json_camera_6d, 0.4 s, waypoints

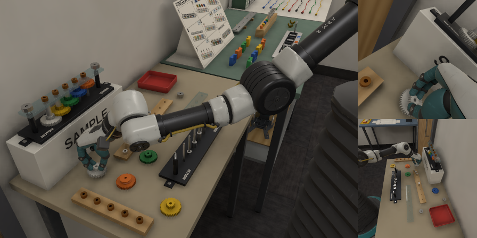R -222 123 809, -4 81 59, -96 -20 20, 11, tips 15 32 124, 23 57 125, 6 59 126, -10 42 56, -22 42 51. Base. Camera 608, 0 -81 -59
{"arm": {"position": [-0.222, 0.123, 0.809], "rotation": [-0.280, 0.553, -0.785, -0.959, -0.198, 0.203], "gripper": 0.011, "thumb": [0.015, 0.032, 0.124], "index": [0.023, 0.057, 0.125], "middle": [0.006, 0.059, 0.126], "ring": [-0.010, 0.042, 0.056], "little": [-0.022, 0.042, 0.051]}, "base": [0.000, 0.000, 0.000]}

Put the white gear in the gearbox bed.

{"arm": {"position": [-0.220, 0.074, 0.775], "rotation": [-0.239, 0.558, -0.795, -0.970, -0.175, 0.169], "gripper": 0.000, "thumb": [0.014, 0.040, 0.122], "index": [0.023, 0.055, 0.124], "middle": [0.006, 0.053, 0.123], "ring": [-0.010, 0.042, 0.056], "little": [-0.021, 0.041, 0.052]}, "base": [0.000, 0.000, 0.000]}
